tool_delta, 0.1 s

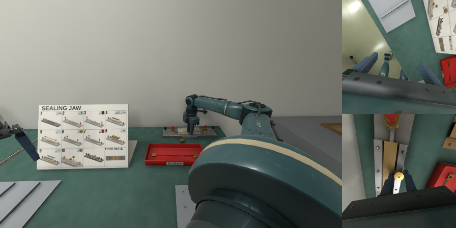R 121 437 595, 1 100 -1, 39 -1 -92, 27. L -378 222 156, 0 100 0, 63 0 78, 110. Base. Head -51 28. Camera 1310, 0 47 88, 100 0 0

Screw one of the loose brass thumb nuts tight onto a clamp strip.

R500500500500500499509 B500500500
